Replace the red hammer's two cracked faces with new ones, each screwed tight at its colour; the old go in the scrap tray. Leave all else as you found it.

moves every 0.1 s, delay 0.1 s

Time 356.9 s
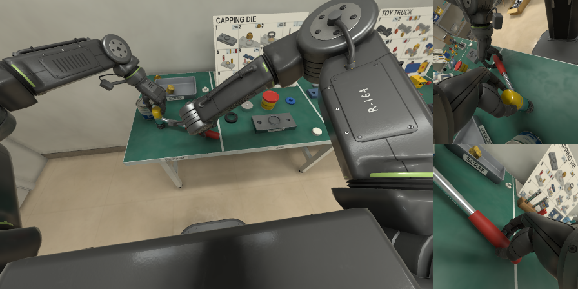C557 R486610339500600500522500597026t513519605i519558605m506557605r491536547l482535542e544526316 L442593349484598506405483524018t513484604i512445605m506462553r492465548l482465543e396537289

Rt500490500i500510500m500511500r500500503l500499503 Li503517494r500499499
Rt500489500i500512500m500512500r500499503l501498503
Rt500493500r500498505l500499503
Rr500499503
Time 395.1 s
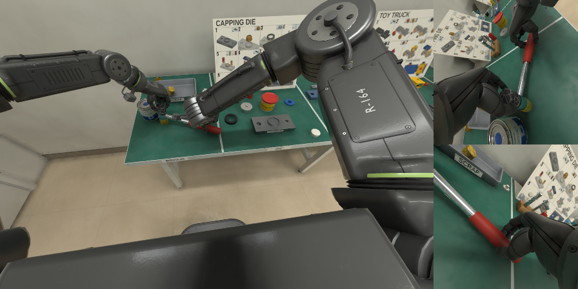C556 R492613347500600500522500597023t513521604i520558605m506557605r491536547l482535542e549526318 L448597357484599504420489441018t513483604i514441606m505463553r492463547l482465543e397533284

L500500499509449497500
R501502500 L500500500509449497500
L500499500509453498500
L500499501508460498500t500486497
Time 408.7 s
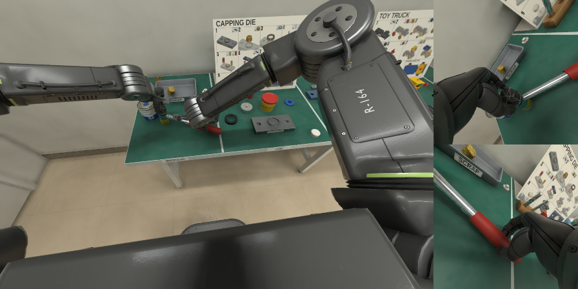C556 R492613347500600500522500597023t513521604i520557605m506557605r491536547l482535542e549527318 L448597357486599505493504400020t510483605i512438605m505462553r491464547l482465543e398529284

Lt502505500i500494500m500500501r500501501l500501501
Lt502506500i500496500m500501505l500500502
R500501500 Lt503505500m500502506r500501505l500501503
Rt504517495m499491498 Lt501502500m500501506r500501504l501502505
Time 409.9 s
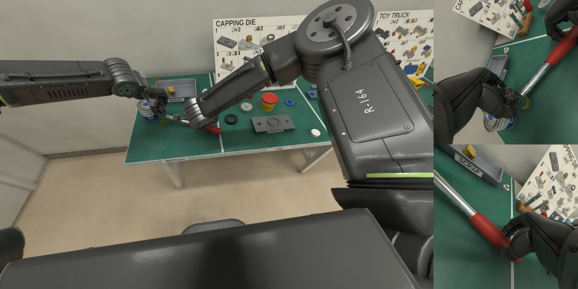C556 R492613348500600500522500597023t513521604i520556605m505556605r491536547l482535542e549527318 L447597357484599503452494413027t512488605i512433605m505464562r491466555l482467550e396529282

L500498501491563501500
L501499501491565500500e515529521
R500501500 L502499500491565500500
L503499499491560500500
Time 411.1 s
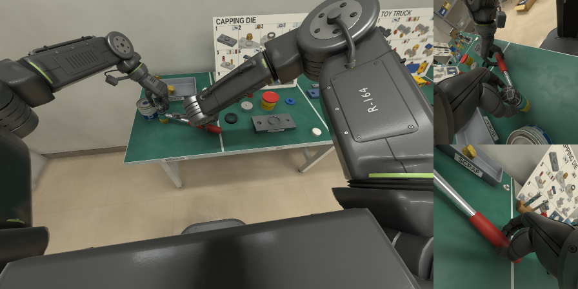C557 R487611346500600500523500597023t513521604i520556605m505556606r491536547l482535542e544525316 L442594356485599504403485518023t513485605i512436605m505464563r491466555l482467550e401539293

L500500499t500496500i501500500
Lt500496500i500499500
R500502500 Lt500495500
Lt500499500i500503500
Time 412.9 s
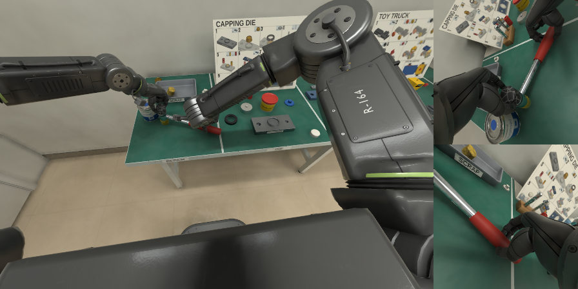C556 R492614348500600500522500597023t513521604i520556605m505556606r491536547l482535542e549527318 L447597357484599503441493419017t511481604i512440605m506463554r492465548l482465543e396529281

L503498501508456498500
L503498501506470499500
hold
L502499500502493500500
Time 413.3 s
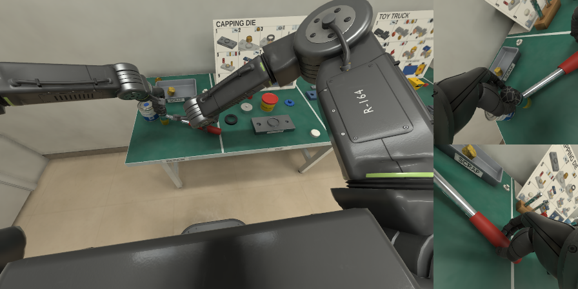C556 R492614348500600500522500597023t513521604i520556605m505557606r491536547l482535542e549527318 L447597357486599503486501401017t510480604i512439605m506462553r492464547l482465543e398529283

hold
hold
R500501499 Lt506486496i502513497
L501499499500500500500
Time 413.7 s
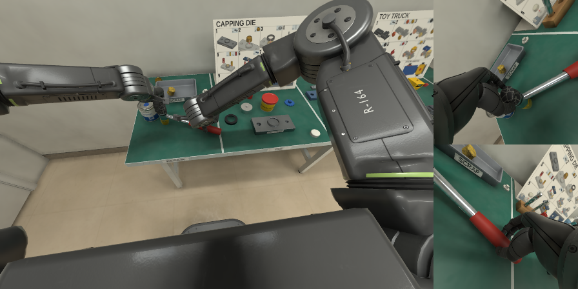C556 R492614348500600500522500597023t513521604i520557605m505557606r491536547l482535542e549527318 L447597357486599504492503400017t510480604i512439605m506462553r492464547l482465543e398529284

hold
hold
hold
Rt503517495m500491496 Lt505488498i501511498
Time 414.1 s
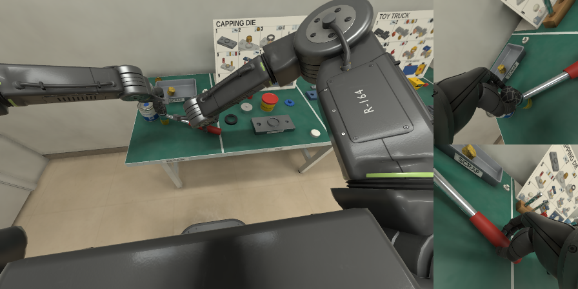C556 R492614348500600500522500597023t513521604i520557605m505557606r491536547l482535542e549527318 L447597357486599505493504400017t511480604i513439605m506462553r492464547l482465543e398529283

Lt502495499i500505499
Lt500501500i500499500
hold
Lt501501500i501498500
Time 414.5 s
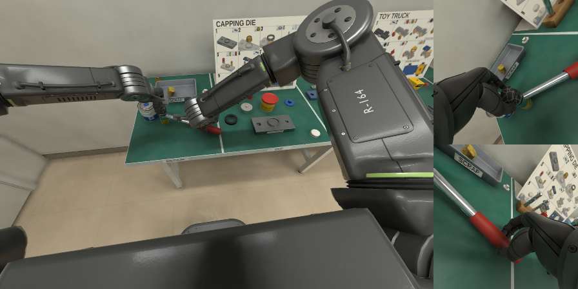C556 R492614347500600500522500597023t513521604i520557605m506557605r491536547l482535542e549527318 L447597357486599505493504400018t511481604i512439605m506462553r492464547l482465543e398529283

R500502499 Lt501501500i501498500
Lt501504500i500496500
Lt502506500i500496500m500501504r500500503l501502502
L500500500t502506500m500500505l500501504
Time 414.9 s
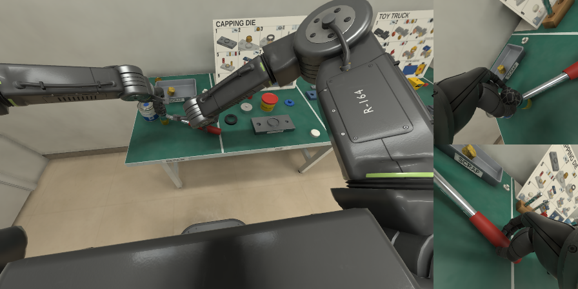C556 R492614347500600500522500597023t513521604i520557605m506557605r491536547l482535542e549527318 L447597357486599504492503400023t511484605i513436605m506462553r492464547l482465543e398529284

Lt502503500i500499500m500500505r500501503l500501503
Lt501500500m500500505r500502505l500500502
R501501500 L501500499499506501500t500499500m500501504l500500501
L501499499498514502500r500500502l500500501
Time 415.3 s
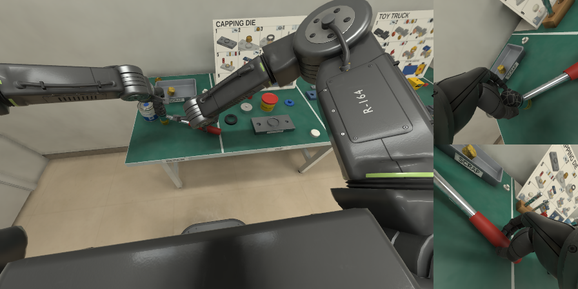C556 R492614347500600500522500597023t513521604i520556605m506557605r491536547l482535542e549527318 L447597357486599504492503400029t513489605i513433605m506463559r492465551l482467546e398529284

L501499499496524502500m500500502r500500502l500500501
L500499499495533502500l500500501
L500500499493544502500l500500501
L500499499492553502500l500500501
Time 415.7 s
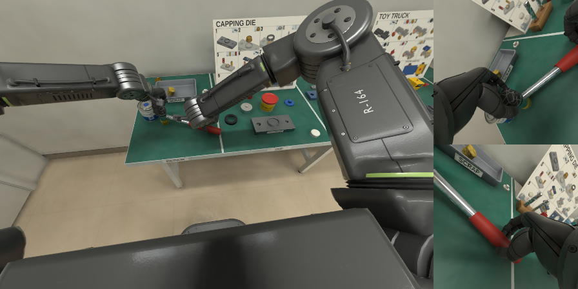C556 R492614347500600500522500597023t513521604i520556605m506556605r491536547l482535542e549527318 L447597357484599504472499404028t513488605i513433605m506463562r492466555l482467548e397529282

L500499500491559501500l501500502
L501498501491563501500
R500502500 L501498501491564500500
L502499500491565500500e523527526
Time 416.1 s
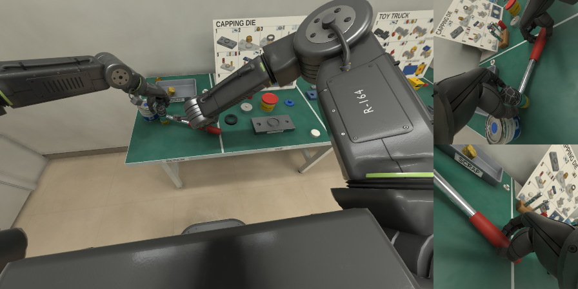C556 R492614347500600500522500597023t513521604i520556605m506556605r491536547l482535542e549527318 L447597357483598503423488437028t513488605i513433605m506463563r492466555l482467549e395534282

L503499499491560500500
L503499499492553500500e534512528
R501501499 L503499499495538500500
L502499499497522500500
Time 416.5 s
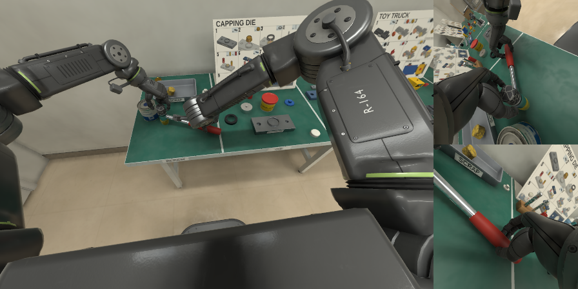C556 R492614347500600500522500597023t513521604i520556604m506556605r491536547l482535542e549527318 L447597357484599504401484498028t513488605i513433605m506463563r492466555l482467550e402541290

hold
Lt500498500i500502500
R500502500 Lt500495500i500505500
L500500499i500505500
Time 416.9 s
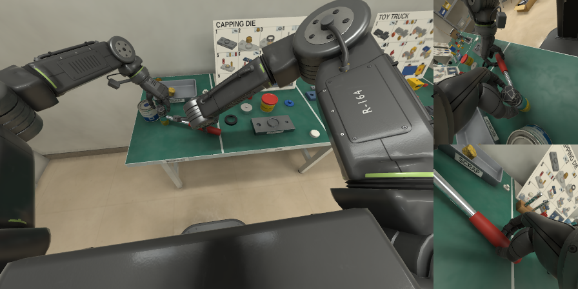C557 R492618347500600500524500597023t513521604i520556604m506556605r491536547l482535542e548531316 L448601357486599504403485519027t513488605i513434605m506463563r492466555l482467550e405545295

Lt500495500i500505500
Lt500496500i500501500
Lt500496500
Lt500496500
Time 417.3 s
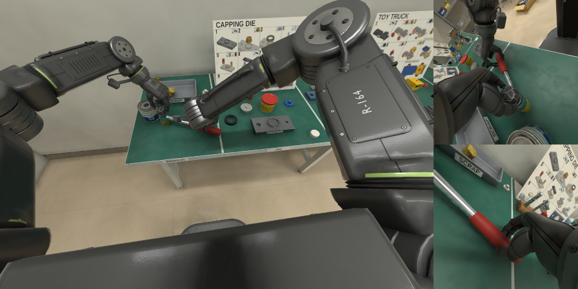C557 R492618347500600500524500597023t513521604i520556604m506556605r491536547l482535542e548531316 L448601357485599504403485520019t513482605i512437606m506463563r492466555l482467550e405545295

Lt500498500
Lt500496499i501506499m500500499
Lt500493498i501510498m500500497r500500497l500500498
L501499499500499500500t500495499i501508499
L500499499501491500500t500495499m500500497l500500498
L500499499503480499500t501494499m500500497r500500498l500500498e486494489
L500499499505466499500i501507499r500500498
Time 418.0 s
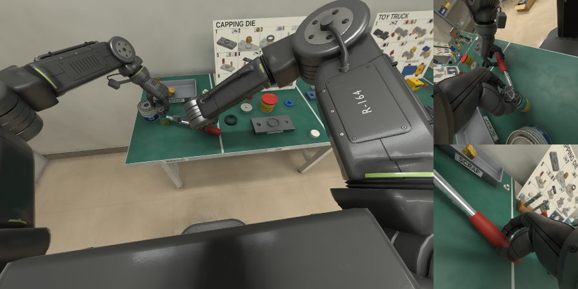C557 R492618347500600500524500597023t513520604i520556604m506556605r491536547l482535542e548531316 L448601357485599504403485517017t512481604i513438605m506463559r492466553l482467548e405545294

L500499499507455498500t502492498i501509498m500500497r500500498l500500498
L500499499508447498500t502491498i500510498r500500498e475480475
L500499500509444497500t502489498i500511498m500500497r500500498l500499498
R501501499 L501499499510443497500t503488497i501512497r500500498
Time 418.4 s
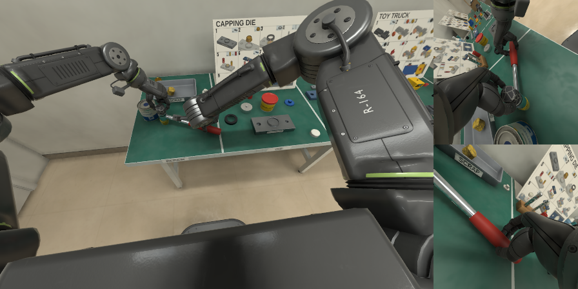C556 R492614347500600500522500597023t513521604i520556604m506556605r491536547l482535542e549527318 L447597357484599503405485473017t512481604i513439605m506463556r492466550l482467546e399538286

L501499499510443496500t503486497i502513497m500500498r500499498l500499498e496471488
L502499498510444496500t502486497m500499498e499481494
R501502500 L503499498510444496500i501512498l500499499e502493500
L503499499509448497500r499499499
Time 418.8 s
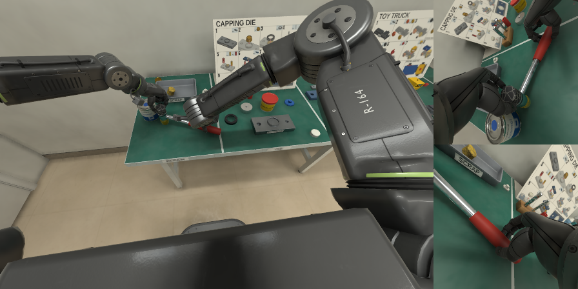C556 R492614347500600500522500597023t513521604i520556605m506556605r491536547l482535542e549527318 L447597357484599503439492421017t512481604i513440605m506463553r492465548l482465544e396529281

L503499500509454498500
L503499501507467499500t505486497
hold
R500502499
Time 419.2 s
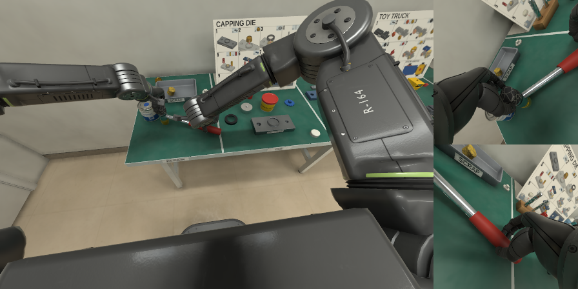C556 R492614348500600500522500597023t513521604i520556605m506556605r491536547l482535542e549527318 L447597357485599504485502401017t511481604i512440605m506462552r491465547l482465543e397529283

hold
L502499499500499500500
R500501499
L501499499500500500500
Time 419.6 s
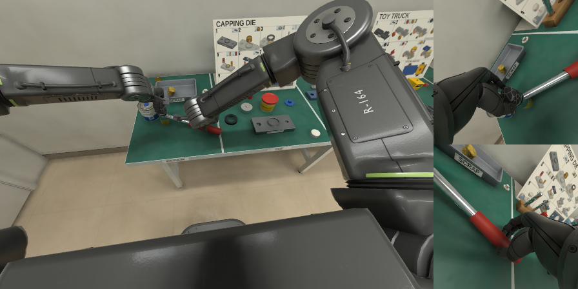C556 R492614348500600500522500597023t513521604i520557605m506557605r491536547l482535542e549527318 L447597357485599505492504400017t511481604i512440605m506462552r491465547l482465543e398529284

Lt506485496r500499499
hold
hold
Lt505487497i502511497
Lt502494499i501506499
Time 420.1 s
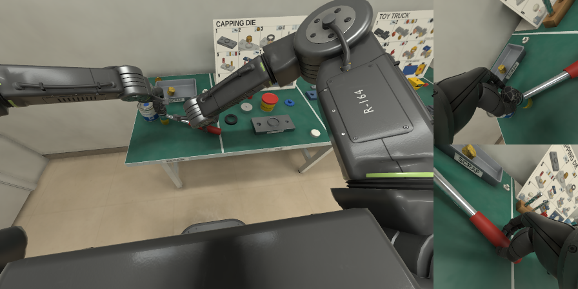C556 R492614347500600500522500597023t513521604i520557605m506557605r491536547l482535542e549527318 L447597357485599505492504400017t512480604i512440605m506462552r491464547l482465543e398529283

Lt499500500i500501500
Lt500501500i500499500
Lt500501500i500498500
L501500500t501501500i500498500
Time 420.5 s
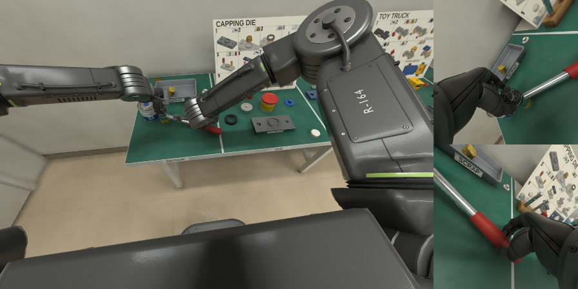C556 R492614347500600500522500597023t513521604i520557605m506557605r491536547l482535542e549527318 L447597357485599505492504400020t511482605i512439605m506462552r491464547l482465543e398529283

R501502499 Lt501502500i500497500
Lt501506500i500496500m500501504r500500501l500500502
Lt502505500m500500505r500502505l500502504
Lt502504500m500500505r500501504l500501503
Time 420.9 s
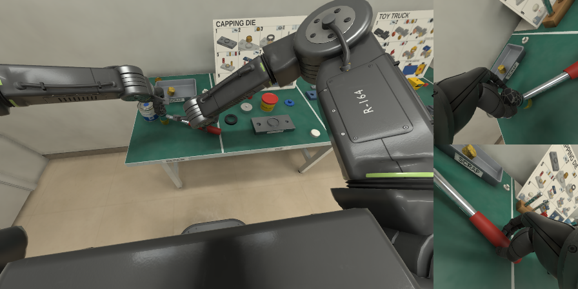C556 R492614347500600500522500597023t513521604i520556605m506557605r491536547l482535542e549527318 L447597357485599505492504400026t512487605i512435605m506463555r491464547l481465544e398529284

Lt501501500m500500505r500502506l501502504
Ri499494499 L501499499499505500500t500499500m500501504l501501503
L501499499498512501500m500501504r500501504
L501499499496522501500
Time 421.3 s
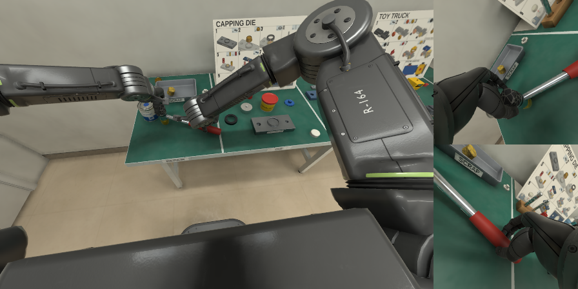C556 R492614347500600500522500597023t513521604i520556605m506557605r491536547l482535542e549527318 L447597357485599505490503401028t513489605i512434605m506463561r491466554l482467549e398529284

L501500499495531501500l500500501
L501499500493541502500
L500499500492551502500
L500498501492558502500
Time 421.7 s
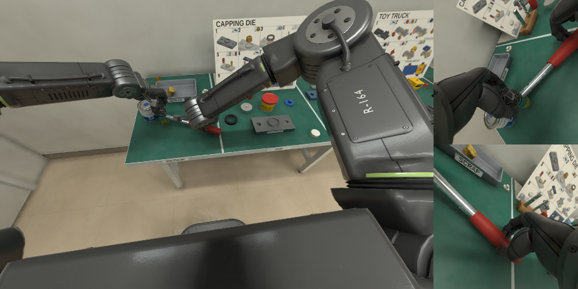C556 R492614347500600500522500598023t513521604i520556605m506557605r491536547l482535542e549527318 L447597357484599503457496410027t513488605i512434605m506464562r491466555l482467550e396530282

L500498501491562501500
L501498501491564501500
L502499500491565500500e521527525
L503499499491562500500
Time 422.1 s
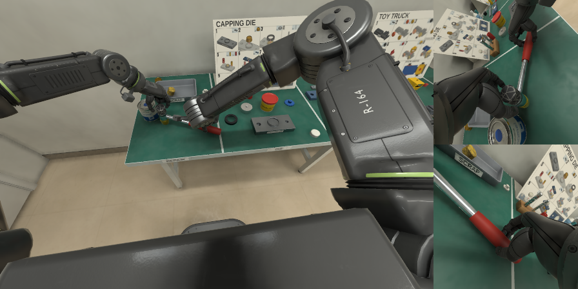C556 R492614347500600500522500597023t513521604i520556605m506557605r491536547l482535542e549527318 L447597357483598503411486456027t513488605i512434605m506464562r491466555l482467550e396536283

L503499498492555499500
L503499498494541500500e529508523
hold
hold
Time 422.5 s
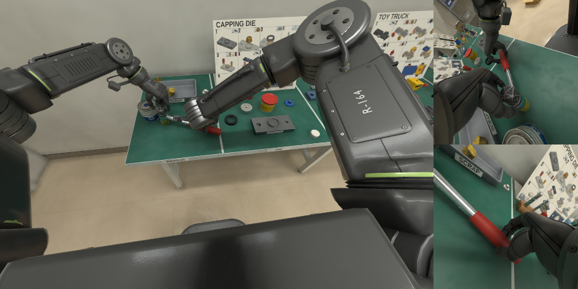C557 R492618347500600500524500597023t513521604i520556605m506557605r491536547l482535542e548531316 L448601357485599504402485513027t513488605i512434605m506464562r491466555l482467550e403545293

L501499499499504500500i500501500
Lt500495500i500505500
Rt501518495
Lt500495500i501505500
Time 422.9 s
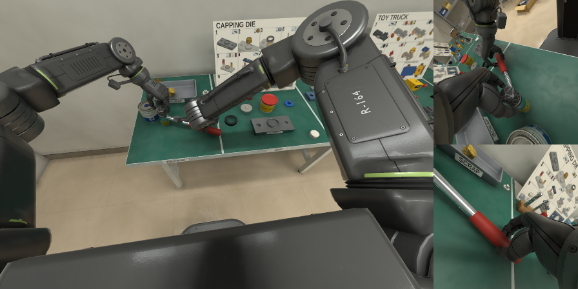C557 R492618347500600500524500597023t513521604i520556605m506557605r491536547l482535542e548531317 L448601357486599504403485519024t513486605i512436605m506464562r491466555l482467550e405546295

Lt500496500i501500500
Lt500496500
Lt500496500
Lt500500499
Lt500495499i500506499m500500499r500500499
Lt500493499i500509499m500500497r500500497l500500498
Lt500494499i500506499l501500498
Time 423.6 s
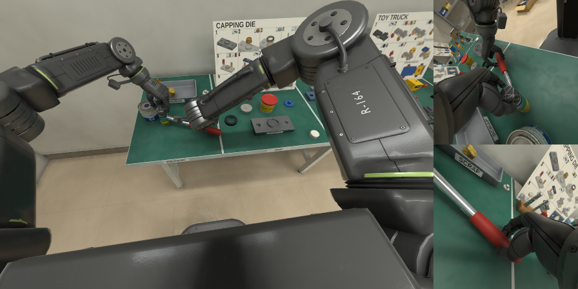C557 R492618347500600500524500597023t513521604i519556605m506557605r491536547l482535542e548531317 L448601357486599504403485519018t513481604i513437605m506464562r491466555l482467550e406546295

Li500506499m500500497
Lt501494499i501506499m500500497r500500498l501500498
Lr500500498
Lt501493499i501507499m500500497r500500498l500500498
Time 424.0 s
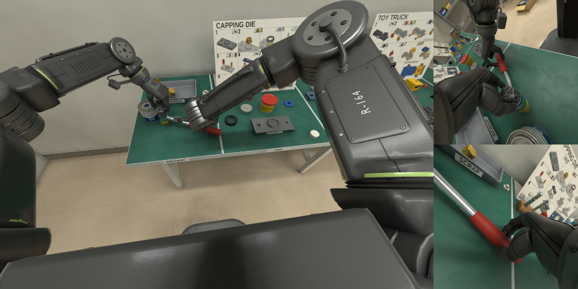C557 R492618347500600500524500597023t513521604i519556605m506557605r491536547l482535542e548531317 L448601357486599504403485519017t513480604i512438605m506464558r492466552l483467548e406546295

Lr500499498
Ll500499498
Li501508499m500499499r500499498
L501500501t500492498m500499499
L501500503m500499498l500499499
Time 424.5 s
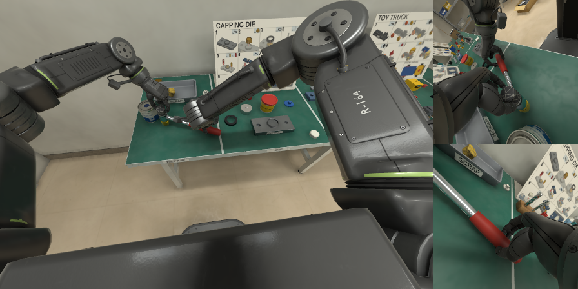C557 R492618347500600500524500597023t513521604i519556605m506557605r491536547l482535542e548531317 L448601357486599504403485519017t513480604i513438605m506463555r492466550l482466545e406546295

L501500504r500499499e508497505
L502499506i501509498l500499499
L501499505502493500500m500500499r500499499
L501499503503482500500t500492498r500499499e490493493
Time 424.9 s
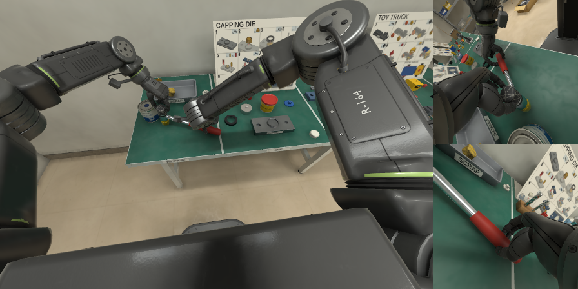C557 R492618347500600500524500597023t513521604i520557605m506557605r491536547l482535542e548531317 L448601358486599504403485519017t513480604i513438605m506462553r492465548l482465544e407545296

Rt502516496i500492498m499490497 L499499501505468500500t500491498
L499499499507456499500t501490498i500511498
L498499498509449498500t501489498i500512498
L499499498509445497500t501488497i501514497
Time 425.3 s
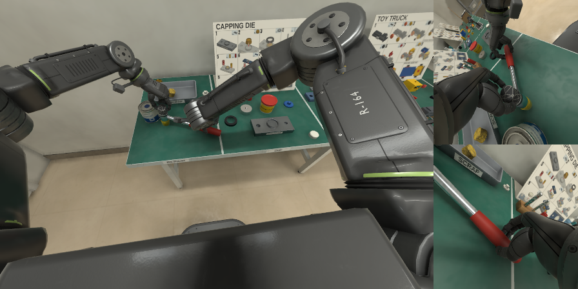C557 R492619347500600500525500597023t513522604i520558605m506558605r491536547l482535542e548532317 L448602359484599504402484492017t512479604i513438605m506462553r492464547l482465543e402543292

R500502499 L499499498510444496500e486470479
L500500497510443496500e492472485
L500500496510443496500e498478491
L501499496509443496500
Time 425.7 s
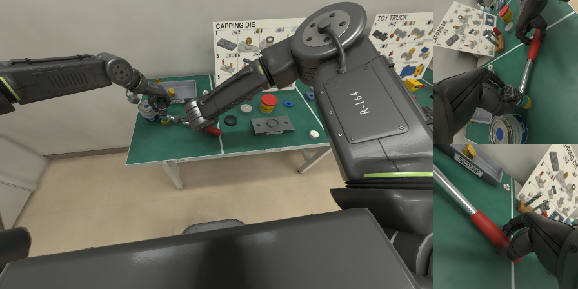C557 R492619347500600500525500597023t513522604i521558605m506558605r491536547l482535542e548532317 L448602359484599504424490436016t513479604i513438605m506462553r492464547l482465543e396535285

L501499498509447497500
L502499499509452497500
L502499500507464498500
hold
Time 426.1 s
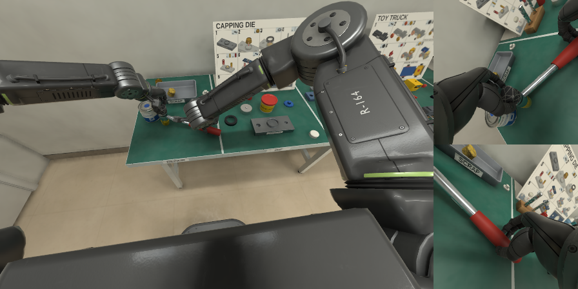C557 R492619347500600500525500597023t513522604i521557605m506558605r491536547l482535542e548531317 L447602359485599503472499404017t512480604i513439605m506462553r492464547l482465543e397531285

L501499500502490500500
hold
hold
hold
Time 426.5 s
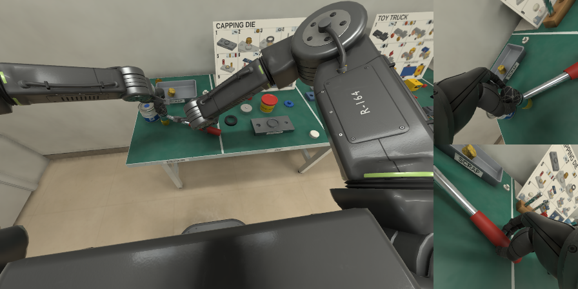C557 R492619347500600500525500597023t513522604i521557605m505558605r491536547l482535542e548531317 L448601359485599504490503401017t512480604i513439605m506462553r492464547l482465543e398531286

Lt503487497i501511498
Lt501494499i500505499
Lt500501500i501500500
Li500499500
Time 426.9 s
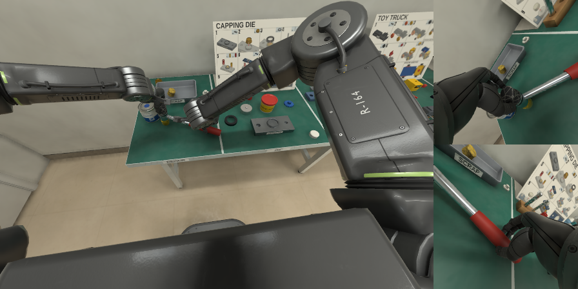C557 R492619347500600500525500597023t513522604i521557605m505558605r491536547l482535542e548531317 L448601359485599504490503401018t512481604i513439605m506462553r492464547l482465543e398531286

Lt500501500i500498500
Lt500501500i500498500
Lt500503500i500497500
Li500498500
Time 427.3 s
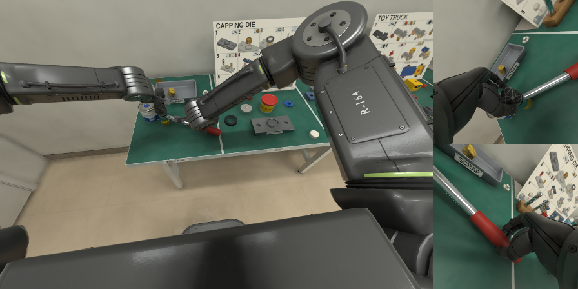C557 R492619347500600500525500597023t513522604i521557605m505558605r491536547l482535542e548531317 L448601359485599504491503400022t511484604i513437605m506462553r492464547l482465543e398531287

Lt501502500
hold
Li500501500
L501500500500505500500t500500499
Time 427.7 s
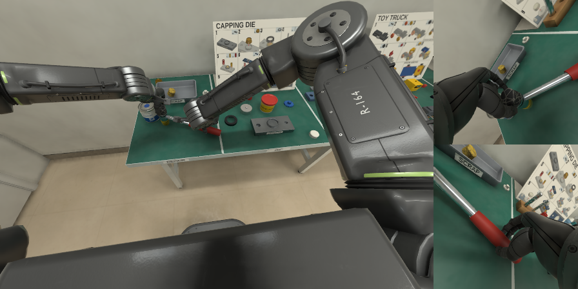C557 R492619347500600500524500597023t513521604i521557605m505557605r491536547l482535542e548531317 L448601359485599504491503400025t512487604i513435605m506462553r492464547l482465543e398531287

L503500500499512500500t500499499
L503500500497522501500
L503500499495531501500
L501499499493541502500t500498500
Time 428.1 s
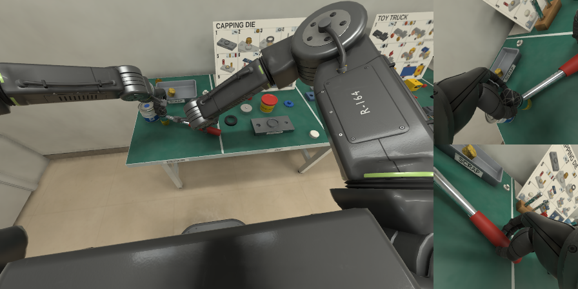C557 R492619347500600500524500597023t513521604i521557605m505557605r491536547l482535542e548531317 L448602359485599504476501403025t512487604i513436605m506462553r492464547l482465543e397532286

L500499500492550502500
L500498501492556502500
L501498501492561501500
L501498501491563500500
